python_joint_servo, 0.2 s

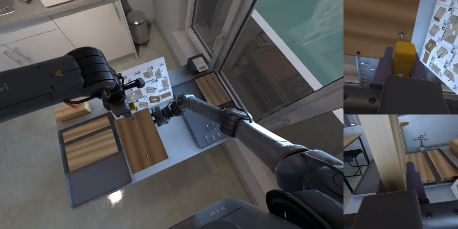R joints 37 13 -62 39 -51 55 -2, 466 39 207, 0 100 2, 100 0 1, 20. L joints 115 13 -121 102 -60 19 -96, 464 57 419, 0 0 -100, 100 -5 0, 26. Torso joints 654. Base. Camera 209 -21 959, 30 -13 -94, -40 -92 0
right.servo_j([0.639, 0.226, -1.083, 0.687, -0.885, 0.958, -0.030])
right.gripper.move(0.020)
left.servo_j([2.008, 0.231, -2.118, 1.782, -1.054, 0.326, -1.672])
left.gripper.move(0.026)
torso.move(0.654)
base.move(0.000, 0.000, 0.000)

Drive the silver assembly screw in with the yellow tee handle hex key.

right.servo_j([0.634, 0.232, -1.067, 0.703, -0.896, 0.935, -0.019])
right.gripper.move(0.000)
left.servo_j([1.970, 0.249, -2.063, 1.769, -1.116, 0.303, -1.234])
left.gripper.move(0.000)
torso.move(0.652)
